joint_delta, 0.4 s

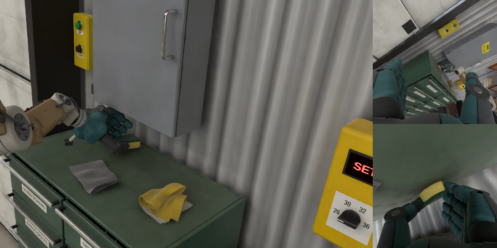R joints 31 19 51 -33 -53 8, 702 -542 47, 50 -66 -56, 87 34 37, 39, tips 0 -32 179, 43 32 183, 14 32 183, -14 32 183, -43 32 183. L joints 31 17 34 114 -74 36, 647 132 100, 42 -91 -3, -44 -23 87, 156, tips 0 96 180, 43 -93 184, 14 -93 184, -14 -93 184, -43 -93 184. Torso joints 740. Camera -474 -667 634, 91 -8 -40, -4 -99 9

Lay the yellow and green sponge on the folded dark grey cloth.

R406462719507383435483t500504499i500497500m500497500r500497500l500497500 L502500495500500499500t500500500i500501500m500501500r500501500l500501500
